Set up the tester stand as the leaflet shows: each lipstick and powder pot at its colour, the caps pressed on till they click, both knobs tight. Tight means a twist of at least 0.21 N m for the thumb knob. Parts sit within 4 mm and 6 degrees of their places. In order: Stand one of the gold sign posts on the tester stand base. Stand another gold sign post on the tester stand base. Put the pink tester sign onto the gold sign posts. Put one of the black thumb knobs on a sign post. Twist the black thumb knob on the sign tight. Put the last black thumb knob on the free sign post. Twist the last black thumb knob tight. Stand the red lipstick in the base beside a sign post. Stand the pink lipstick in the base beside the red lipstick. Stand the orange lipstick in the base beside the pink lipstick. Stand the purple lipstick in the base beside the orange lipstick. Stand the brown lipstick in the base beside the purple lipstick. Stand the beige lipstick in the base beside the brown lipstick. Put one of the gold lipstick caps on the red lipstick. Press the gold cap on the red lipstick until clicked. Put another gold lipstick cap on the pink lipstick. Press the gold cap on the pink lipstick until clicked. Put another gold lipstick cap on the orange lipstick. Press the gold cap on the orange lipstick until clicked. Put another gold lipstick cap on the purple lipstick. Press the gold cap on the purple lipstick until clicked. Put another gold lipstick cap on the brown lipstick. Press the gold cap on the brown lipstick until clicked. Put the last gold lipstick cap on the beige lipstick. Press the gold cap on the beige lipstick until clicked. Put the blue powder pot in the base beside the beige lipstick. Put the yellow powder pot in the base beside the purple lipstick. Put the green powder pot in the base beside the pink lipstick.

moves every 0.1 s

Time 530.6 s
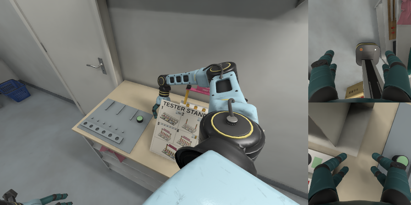C545 R513651370493592462401496509056t519464631i519536631m481536631r481464631e559563342 L414640253500600500563500577112t519566631i519434631m481434631r481566631e400588177 E450545

R432495510508491500500e448504513
R434493505509491500500e451500509
R438491501509492499500
R448490499508493498500
R461491497506495497500
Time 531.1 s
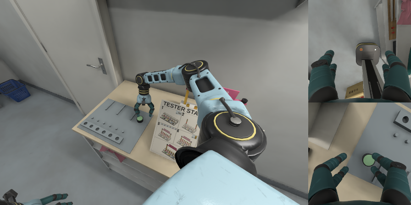C545 R484649374499596471400497495056t519464631i519536631m481536631r481464631e539564346 L414640253500600500563500577112t519566631i519434631m481434631r481566631e400588177 E450545

R477493497504497498500
R489496497
hold
hold
R500499499
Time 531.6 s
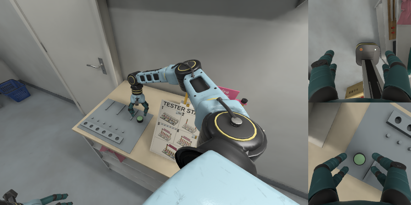C545 R478647373501597474400499492056t519464631i519536631m481536631r481464631e534564346 L414640253500600500563500577112t519566631i519434631m481434631r481566631e400588177 E450545

hold
R500499499
hold
R501506497
R502517492501499499500
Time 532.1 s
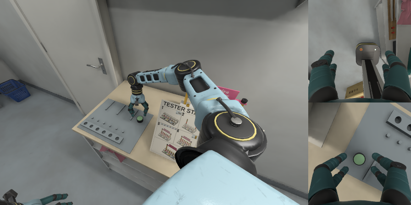C545 R478648373501597474400499492056t519464631i519536631m481536631r481464631e534564346 L414640253500600500563500577112t519566631i519434631m481434631r481566631e400588177 E450545

R502526490
R501528490
R501524492
R501518493
R501512495
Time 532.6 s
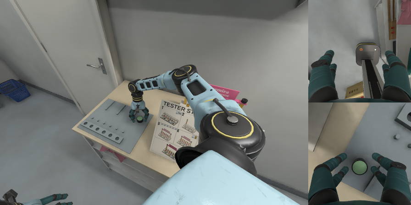C545 R478658370503597475400500492056t519464631i519536631m481536631r481464631e532568345 L414640253500600500563500577112t519566631i519434631m481434631r481566631e401588177 E450545

R500506496
hold
hold
hold
R501500498t500506500i500494500m500494500r500506500
R501501498t500502500i500498500m500498500r500502500
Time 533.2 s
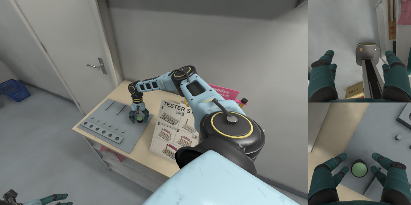C545 R478660370502597475400500492055t519464631i519535631m481535631r481465631e532569345 L414640253500600500563500577112t519566631i519434631m481434631r481566631e401588177 E450545

Rt500505499i500492499m500492499r500508499
Rt500505500i500495500m500495500r500505500
hold
Rt500504501i500496501m500496501r500504501
Rt500504500i500496500m500496500r500499500
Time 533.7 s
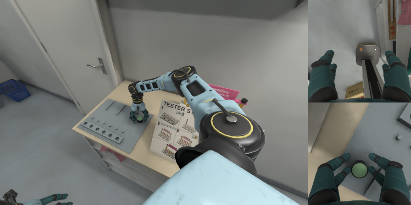C545 R478660370502597475400500492038t519473631i519527631m481528631r481471631e532569345 L414640253500600500563500577112t519566631i519434631m481434631r481566631e400588177 E450545

Rt500501500i500498500m500497500r500503500
Rt500504499i500494498m500493498r500508498
Rt500504499i500492498m500490498r500511498
Rt500506499i500491498m500489498r500513498
Rm500489498r500512498
hold
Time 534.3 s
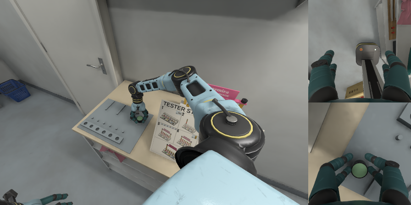C545 R478660370502597475400500492023t519479630i519518629m481527631r481472631e532569345 L414640253500600500563500577112t519566631i519434631m481434631r481566631e400588177 E450545

Rt500497501i500506502m500497500r500503500
R500495498r500504500
R501488498m500496500
R504483499m500495500r500506500
R511483499499502500500m500494499r500506499
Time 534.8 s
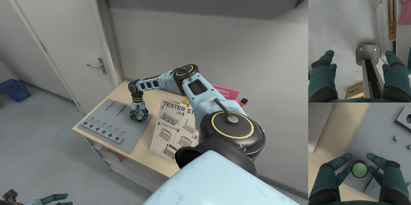C545 R479658369502597475400500492031t519476631i519524631m481528632r481472632e534568345 L414640253500600500563500577112t519566631i519434631m481434631r481566631e401588177 E450545

R525487500497505499500m500493499r500507499
R541493501496508498500m500492498r500507498
R555496502495511498500r500508498e536493499
R565498500495514498500m500491498
R570496497495517498500m500491498r500509498
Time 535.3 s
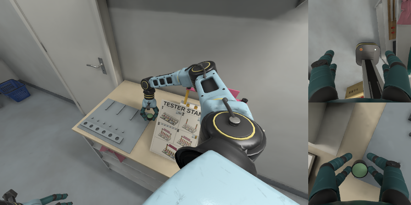C545 R495654370501595470400502503032t519476631i519524631m481528632r481472632e547565345 L414640253500600500563500577112t519566631i519434631m481434631r481566631e400588177 E450545

R572493491497519499500m500490498r500510498
R572490486499521500500
R571487482502523500500m500489497r500511497
R570487481502524500500
R570490482502524500500m500488497r500512497
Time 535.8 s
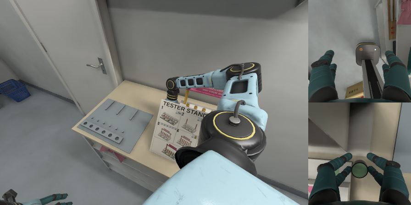C545 R526650365491595472407502536032t519476631i519524631m481527631r481473631e574560334 L414640253500600500563500577112t519566631i519434631m481434631r481566631e400588177 E450545

R570495484501523500500
R568502486502522500500m500487497r500513497e540492459
R560508489502519499500e530495466
R546512491503515499500m500486497
R530511494502510499500r500514496
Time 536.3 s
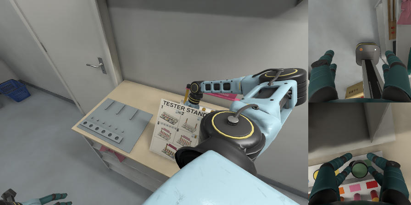C545 R550651361484596478420500560032t519476631i519524631m481527631r481473631e591556318 L414639253500600500563500577112t519566631i519434631m481434631r481566631e400588178 E450545

R516508496502506499500m500485496
Rr500515496
Rm500484496r500515496
Rr500516496
hold
Rm500483495
Rr500517495
Rm500482495
Rr500518495
Rm500481495
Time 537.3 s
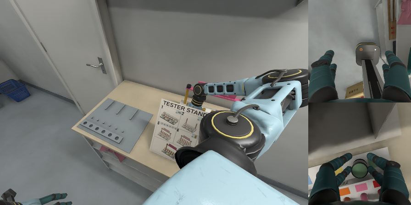C545 R553653360483597480422500563032t519476631i519524631m481527631r481473631e592555316 L414639253500600500563500577112t519566631i519434631m481434631r481566631e400588178 E450545

Rr500519495
hold
Rm500480494r500520494
hold
R500500498r500521494
R500502498500500499500m500479494
R500506498
R500510499m500478494r500522494
R500511499
R501510499m500478493
